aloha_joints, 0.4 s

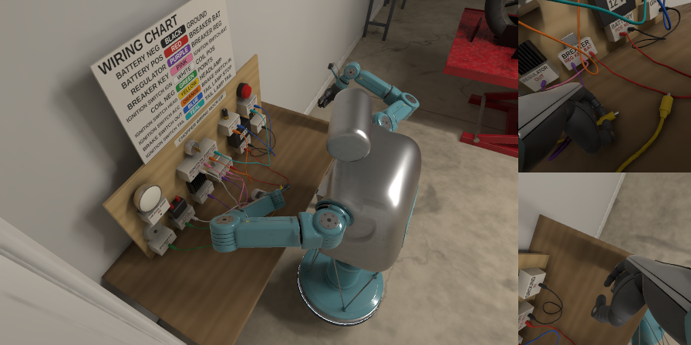R joints 146 116 -116 113 -81 86 -71, 393 -457 967, 44 80 -41, 9 -49 -87, 10, tips 17 29 107, 18 65 108, 7 43 74. L joints 101 33 -124 131 -158 65 -56, 421 63 797, -2 -26 -96, -100 7 0, 1, tips 18 -34 106, 19 -56 108, 7 -44 65. Torso joints 229. Base. Camera 15 678 1927, 35 -52 -78, -87 -49 -6
[1.762, 0.570, -2.167, 2.289, -2.761, 1.137, -0.976, 0.01, 0.018, -0.034, 0.106, 0.019, -0.056, 0.108, 0.007, -0.044, 0.065, 2.550, 2.024, -2.033, 1.964, -1.417, 1.494, -1.238, 0.11, 0.017, 0.029, 0.107, 0.018, 0.065, 0.108, 0.007, 0.043, 0.074, 0.229, 0.000, 0.000, 0.000]

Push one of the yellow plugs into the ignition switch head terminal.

[1.786, 0.577, -2.154, 2.331, -2.734, 1.164, -0.976, 0.00, 0.018, -0.041, 0.103, 0.020, -0.050, 0.104, 0.007, -0.045, 0.062, 2.550, 2.025, -2.032, 1.965, -1.417, 1.494, -1.239, 0.11, 0.018, 0.029, 0.106, 0.017, 0.065, 0.108, 0.007, 0.043, 0.074, 0.229, 0.000, 0.000, 0.000]
